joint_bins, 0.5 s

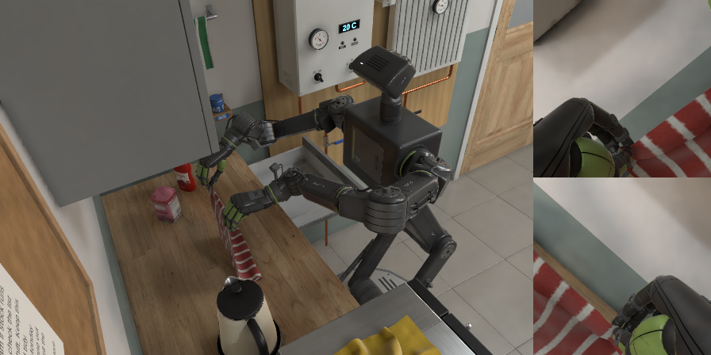R joints 65 35 -37 107 39 -86 34, 587 -167 1163, 33 6 -94, 93 17 33, 0, tips 15 46 121, 20 58 125, 4 55 124, -13 52 121, -27 54 109. L joints 113 27 -109 109 30 -66 97, 593 33 1162, 57 -7 -82, -81 12 -57, 0, tips 17 -46 121, 23 -59 125, 4 -54 124, -13 -52 122, -28 -54 109. Torso joints 466. Base. Camera 798 879 2002, -28 -73 -62, -90 43 -9

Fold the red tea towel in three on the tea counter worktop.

160 106 125 75 122 145 108 0 128 129 128 128 128 128 128 128 128 128 128 128 128 128 128 134 119 134 80 136 156 107 0 128 128 128 128 128 128 128 128 128 128 128 128 128 128 128 128 128 128 128
